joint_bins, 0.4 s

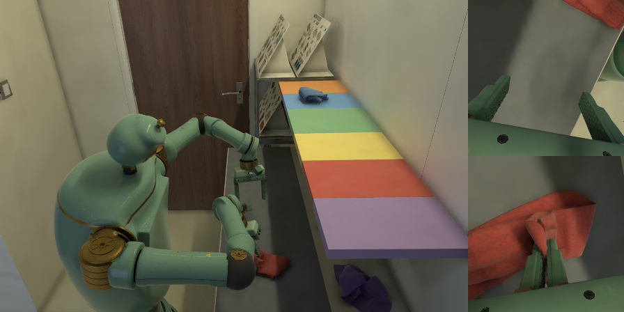R joints 93 4 -98 106 94 -113 63, 441 45 905, 44 -4 -90, 88 -20 43, 5. L joints 106 68 -94 121 127 -93 0, 429 260 981, 4 -24 -97, -98 -18 0, 90. Torso joints 287. Base. Camera 420 -819 1767, -4 87 -49, 100 3 -3

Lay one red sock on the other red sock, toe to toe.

117 123 120 126 110 127 125 6 128 128 128 128 128 128 128 208 127 128 128 128
